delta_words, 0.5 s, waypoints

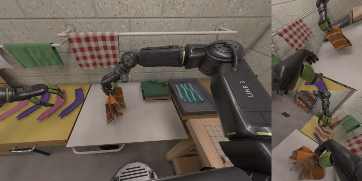R -132 365 342, -4 100 0, -100 -4 -1, 1, tips 16 43 122, 22 60 126, 4 58 125, -13 53 122, -27 55 109. L -413 375 299, 23 94 24, -67 33 -67, 45, tips 15 -17 124, 21 -77 126, 4 -77 126, -13 -78 121, -28 -80 110. Base. Head -8 45. Camera 588, 0 71 71, 100 0 0

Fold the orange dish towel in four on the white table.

R up 4 tipaway 0 close 1t501513495i499489496m500496498r500500500l500501500 L right 1 down 1 open 1t500500500i500500500m500500500r500500500l500500500 B500500500 E499500
